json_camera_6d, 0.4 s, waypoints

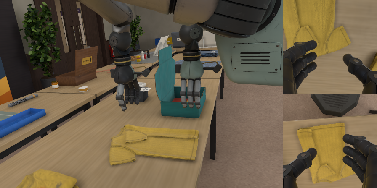R 185 22 763, 10 95 30, -38 31 -87, 48, tips 0 -33 145, 23 32 147, 0 32 147, -23 32 147. L -51 35 801, 9 95 30, -38 32 -87, 48, tips 0 34 145, 23 -32 147, 0 -32 146, -23 -32 147. Base. Camera 480, -9 -95 -30
{"right": {"position": [0.185, 0.022, 0.763], "rotation": [0.921, 0.024, -0.388, -0.375, 0.312, -0.873], "gripper": 0.048, "thumb": [0.000, -0.033, 0.145], "index": [0.023, 0.032, 0.147], "middle": [0.000, 0.032, 0.147], "ring": [-0.023, 0.032, 0.147]}, "left": {"position": [-0.051, 0.035, 0.801], "rotation": [0.921, 0.034, -0.387, -0.378, 0.316, -0.870], "gripper": 0.048, "thumb": [0.000, 0.034, 0.145], "index": [0.023, -0.032, 0.147], "middle": [0.000, -0.032, 0.146], "ring": [-0.023, -0.032, 0.147]}, "base": [0.000, 0.000, 0.000]}

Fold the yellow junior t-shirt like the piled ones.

{"right": {"position": [0.184, 0.039, 0.764], "rotation": [0.922, 0.024, -0.387, -0.375, 0.311, -0.873], "gripper": 0.040, "thumb": [0.000, -0.028, 0.145], "index": [0.023, 0.027, 0.147], "middle": [0.000, 0.027, 0.147], "ring": [-0.023, 0.026, 0.147]}, "left": {"position": [-0.055, 0.051, 0.801], "rotation": [0.945, 0.010, -0.326, -0.312, 0.316, -0.896], "gripper": 0.040, "thumb": [0.000, 0.029, 0.145], "index": [0.023, -0.027, 0.147], "middle": [0.000, -0.027, 0.146], "ring": [-0.023, -0.027, 0.147]}, "base": [0.000, 0.000, 0.000]}
